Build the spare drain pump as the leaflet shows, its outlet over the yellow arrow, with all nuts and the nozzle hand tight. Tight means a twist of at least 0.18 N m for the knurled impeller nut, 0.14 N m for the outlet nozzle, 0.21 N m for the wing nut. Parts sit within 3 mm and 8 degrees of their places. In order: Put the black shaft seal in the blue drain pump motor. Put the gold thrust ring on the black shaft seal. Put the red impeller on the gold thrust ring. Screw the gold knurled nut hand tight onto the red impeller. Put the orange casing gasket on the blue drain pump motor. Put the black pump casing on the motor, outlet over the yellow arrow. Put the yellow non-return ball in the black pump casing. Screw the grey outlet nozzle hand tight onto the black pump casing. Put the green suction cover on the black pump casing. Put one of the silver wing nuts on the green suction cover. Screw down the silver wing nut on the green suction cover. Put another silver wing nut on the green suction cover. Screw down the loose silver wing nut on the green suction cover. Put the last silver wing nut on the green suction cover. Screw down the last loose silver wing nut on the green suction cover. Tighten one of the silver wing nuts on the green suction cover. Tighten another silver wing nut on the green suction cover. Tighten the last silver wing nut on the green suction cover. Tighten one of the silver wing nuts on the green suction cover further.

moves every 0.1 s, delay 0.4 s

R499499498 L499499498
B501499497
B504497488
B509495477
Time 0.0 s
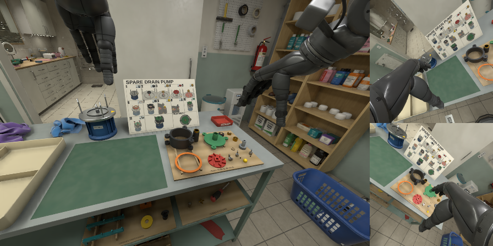C529 R547533322500600500463500593096t515488623i521606624m504606625r487607622l472604602e617518262 L461515321499600499537499407096t515512623i521394624m504394625r487393622l472396602e422517260 E477520

R501499501 B514492466
L500500502 B517489455
B520486445
B523484438
B525483433
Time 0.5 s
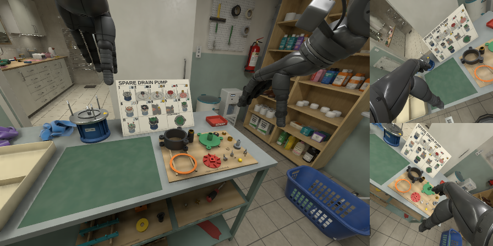C529 R547532322500600500463500593096t515488623i521606624m504606625r487607622l472604602e617518264 L461515321499600499537500407096t515512623i521394624m504394625r487393622l472396602e422517259 E477520

B527482426
B528481424
B529480422
B529480422
B528481424
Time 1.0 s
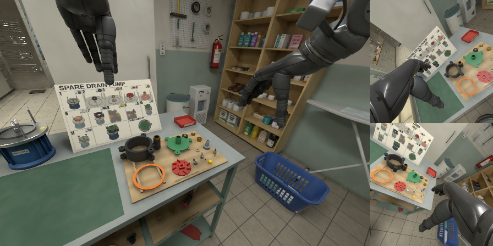C529 R548533322500600500463501593096t515488623i521606624m504606625r487607622l472604602e616518264 L461515321499600499537499407096t515512623i521394624m504394625r487393622l472396602e421517256 E477520

B526482430
B524483434
B521486443
B519488451
B515490461
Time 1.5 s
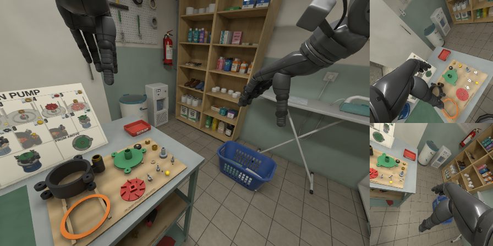C529 R548533322500600499463501593096t515488623i521606624m504606625r487607622l472604602e616518263 L461516321499600499537499407096t515512623i521394624m504394625r487393622l472396602e421516255 E477520

R498499498 B511493471
B507496482
hold
hold
B500500500
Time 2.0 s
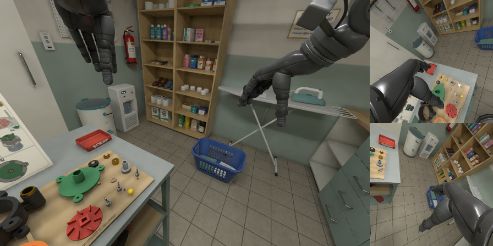C529 R547533321500600499463501593096t515488623i521606624m504606625r487607622l472604602e616518262 L461515321499600499537499407096t515512623i521394624m504394625r487393622l472396602e421516257 E477520

R500496499 L500496498
R501491499e501490495 L501491499e504492498
R501483497e501479490 L501483497e505485496
R500475495501500500500e501472488 L501475495501500500500e507480496
R499473496501500500500e499470490 L500472496e510480497
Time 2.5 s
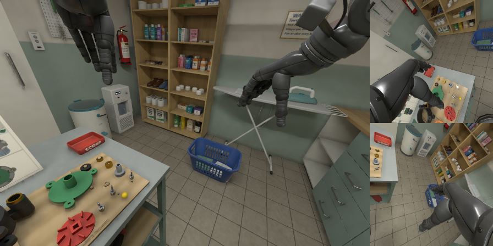C529 R547532321500600500463500593096t515488623i521606624m504606625r487607622l472604602e617518263 L460515321499600499537499407096t515512623i521394624m504394625r487393622l472396602e422517260 E477520

R499473499e499470491 L499473498e510479497
R500478500e500473493 L499478500e507482498
R499480500e501475494 L499480500e505483498
R499478500e500474495 L499479500e506482498
R499477500e500473495 L499478500e506481498
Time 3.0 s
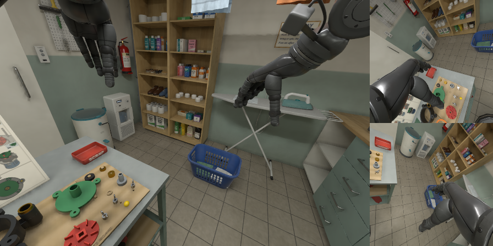C527 R545532326500600501463500593096t515488623i521606624m504606625r487607622l472604602e614517264 L459514326499600499537500407096t515512623i521394624m504394625r487393622l472396602e423519264 E477520

R499478499e500474495 L499479499e506481498
R499479499e499475496 L498480499e506482498
R498479500e499477497 L498480500e506482499
R498481500e500478498 L498481500e506483499
R499481500500500500500e500478498 L499482500e505483500
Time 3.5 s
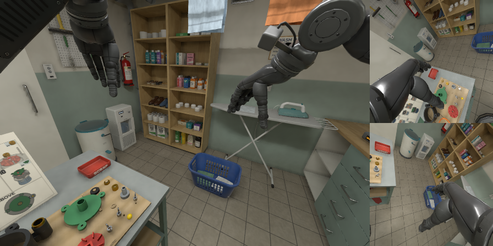C524 R542535333500600500463500593096t515488623i521606624m504606625r487607622l472604602e611516268 L456517333499600499538500407096t515512623i521394624m504394625r487393622l472396602e424523268 E477520

R499485500e501479499 L499486500500500500500e503486501
R498491500e502485500 L499492500e500491501
L498497500
L498500500
hold
